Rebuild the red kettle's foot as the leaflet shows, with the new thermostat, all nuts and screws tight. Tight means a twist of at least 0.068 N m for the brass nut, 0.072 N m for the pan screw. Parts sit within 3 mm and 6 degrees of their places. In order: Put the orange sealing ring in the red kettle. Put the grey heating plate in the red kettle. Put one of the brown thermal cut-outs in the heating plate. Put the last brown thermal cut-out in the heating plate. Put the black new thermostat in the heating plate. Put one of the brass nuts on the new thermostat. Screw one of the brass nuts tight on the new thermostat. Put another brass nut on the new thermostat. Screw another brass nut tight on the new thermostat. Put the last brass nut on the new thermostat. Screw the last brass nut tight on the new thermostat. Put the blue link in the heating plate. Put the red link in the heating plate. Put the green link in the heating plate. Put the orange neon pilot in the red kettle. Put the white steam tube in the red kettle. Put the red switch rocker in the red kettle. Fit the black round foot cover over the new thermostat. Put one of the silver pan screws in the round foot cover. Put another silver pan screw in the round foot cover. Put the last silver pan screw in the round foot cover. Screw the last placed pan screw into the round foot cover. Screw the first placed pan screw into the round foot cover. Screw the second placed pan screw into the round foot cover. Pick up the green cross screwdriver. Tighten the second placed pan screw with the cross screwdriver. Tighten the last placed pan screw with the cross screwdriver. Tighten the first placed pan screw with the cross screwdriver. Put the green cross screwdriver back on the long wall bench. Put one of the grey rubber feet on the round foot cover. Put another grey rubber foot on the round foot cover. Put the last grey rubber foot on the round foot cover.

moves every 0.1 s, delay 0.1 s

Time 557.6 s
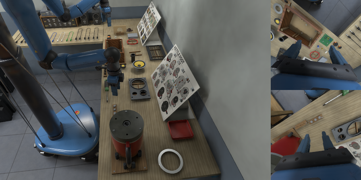C545 R464668415500600499510501599041e385619420 L434646583500600500448500585094e370612541

R483519545501460500500
R481519545501459500500
R481519544501458500500
R480520543501458500500
R480520542501458500500
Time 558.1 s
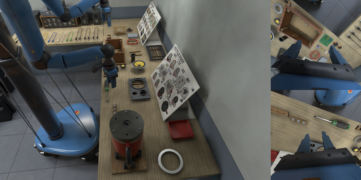C545 R454679440500600499437501578041e377619419 L433646583500600500448500585094e370612541

R480521541500458501500
R480523539500459501500
R482525535501461500500
R486529529501467500500
R490530521501476500500
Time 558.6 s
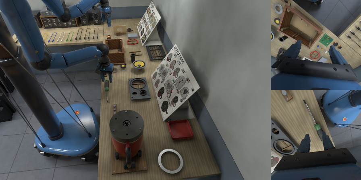C545 R443691462500600499400500509041e378619418 L433646583500600500448500585094e370612541

R494519511501487500500
hold
hold
hold
hold
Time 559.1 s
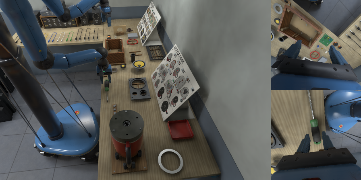C545 R440700467500600499401500485041e380619420 L434646583500600500448500585094e370612541

hold
R501509503
R502518505500501500500
R502521503
R500519501
